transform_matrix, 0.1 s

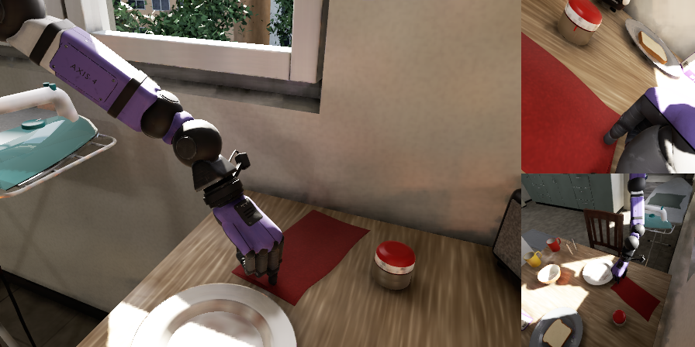R 37 -298 16, 1 -1 -100, -25 -97 1, 18, tips 15 22 122, 15 73 123, 6 37 87, -9 31 78, -18 32 70. Base. Camera -432 -495 466, 82 35 -46, 40 -92 2
matrix: 0.968 -0.252 0.005 0.037 -0.251 -0.968 -0.010 -0.298 0.008 0.008 -1.000 0.016; gripper: 0.018; thumb: 0.015 0.022 0.122; index: 0.015 0.073 0.123; middle: 0.006 0.037 0.087; ring: -0.009 0.031 0.078; little: -0.018 0.032 0.070
base: 0.000 0.000 0.000

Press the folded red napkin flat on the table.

matrix: 0.968 -0.252 0.004 0.037 -0.251 -0.968 -0.009 -0.298 0.007 0.008 -1.000 0.014; gripper: 0.017; thumb: 0.015 0.023 0.122; index: 0.014 0.073 0.123; little: -0.018 0.033 0.071
